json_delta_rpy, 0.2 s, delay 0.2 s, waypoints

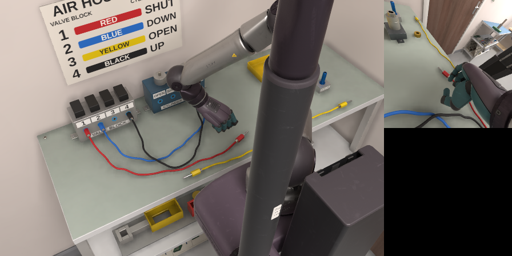R 443 -94 56, 14 -18 -97, -83 -56 -2, 10, tips 18 29 106, 17 65 108, 7 44 74, -10 40 66, -21 39 59. Base. Camera -266 365 964, 60 -30 -74, -47 -88 -3

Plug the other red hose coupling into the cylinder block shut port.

{"arm": {"position": {"x": -57.6, "y": -8.8, "z": -2.6}, "rotation": {"roll": -0.9, "pitch": 0.6, "yaw": -16.4}, "thumb": {"thumb_x": 0.0, "thumb_y": 0.1, "thumb_z": 0.0}, "index": {"index_x": -0.5, "index_y": -0.2, "index_z": -0.6}, "middle": {"middle_x": 0.0, "middle_y": 0.1, "middle_z": 0.2}, "ring": {"ring_x": 0.0, "ring_y": 0.0, "ring_z": -0.1}, "little": {"little_x": 0.4, "little_y": 0.0, "little_z": 0.2}}, "base": {"forward": -0.1, "left": 0.1, "turn_left": 0.0}}
